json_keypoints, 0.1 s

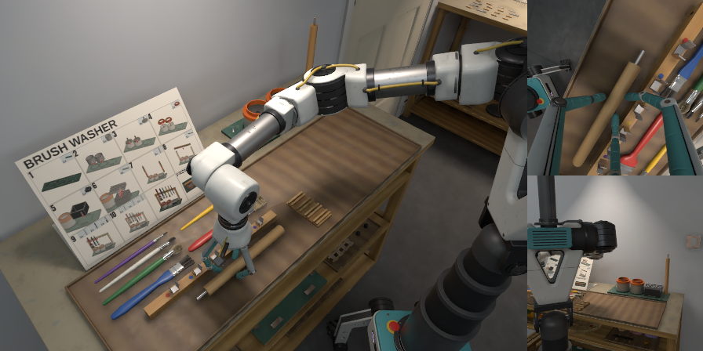R 607 5 25, 6 -6 -100, 71 -69 9, 42, tips 0 -28 200, 24 14 199, -24 14 199. Base. Camera 532 499 851, 0 -70 -72, -100 -2 2
{"arm": {"points": [599.5, 12.1, 144.4, 584.8, 26.9, 22.2, 629.4, -16.4, 27.5], "thumb": [0.0, -27.6, 199.7], "index": [24.0, 13.7, 199.5], "middle": [-23.6, 14.2, 199.4]}, "base": [0.0, 0.0, 0.000]}

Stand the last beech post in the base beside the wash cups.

{"arm": {"points": [599.2, 12.8, 142.1, 584.7, 27.5, 19.9, 628.8, -15.4, 25.2], "index": [24.0, 13.3, 199.4], "middle": [-23.6, 13.8, 199.3]}, "base": [-0.1, 0.2, 0.000]}
